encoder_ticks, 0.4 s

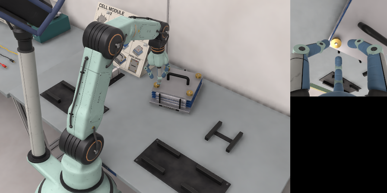R joints -7 11 95 -1 63 81, 462 55 130, 2 0 -100, 28 -96 0, 45, tips 0 -30 147, 26 16 147, -26 15 147. Torso joints 169. Base. Camera -404 -634 991, 56 50 -66, 65 -76 -2
1969,2168,3123,2031,2766,2971,45,0,-30,147,26,16,147,-26,15,147,169,0,0,2048

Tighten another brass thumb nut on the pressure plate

2005,2214,3007,2038,2835,2384,45,0,-31,146,26,15,146,-26,15,147,169,0,0,2048
